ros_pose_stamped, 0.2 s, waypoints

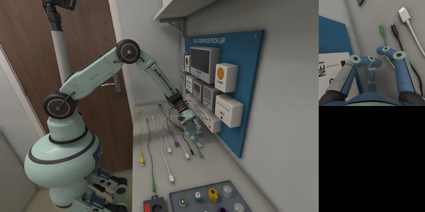R 590 -90 63, 31 -67 -67, -28 61 -74, 23, tips 0 16 123, 18 11 147, -18 11 147. Base. Camera 319 -678 539, 12 90 -42, 98 -17 -9
pose: {position: {x: 0.5902, y: -0.0900, z: 0.0632}, orientation: {x: -0.196, y: 0.893, z: -0.395, w: 0.086}}
gripper: {position: 0.0233}
thumb: {thumb_x: 0.0000, thumb_y: 0.0163, thumb_z: 0.1232}
index: {index_x: 0.0185, index_y: 0.0108, index_z: 0.1469}
middle: {middle_x: -0.0185, middle_y: 0.0105, middle_z: 0.1468}
base: {forward: 0.0000, left: 0.0000, turn_left: 0.000}

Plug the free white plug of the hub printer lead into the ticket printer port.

pose: {position: {x: 0.5899, y: -0.0972, z: 0.0503}, orientation: {x: -0.191, y: 0.893, z: -0.398, w: 0.084}}
gripper: {position: 0.0231}
thumb: {thumb_x: 0.0000, thumb_y: 0.0153, thumb_z: 0.1252}
index: {index_x: 0.0184, index_y: 0.0107, index_z: 0.1470}
middle: {middle_x: -0.0186, middle_y: 0.0101, middle_z: 0.1461}
base: {forward: 0.0002, left: 0.0000, turn_left: 0.000}
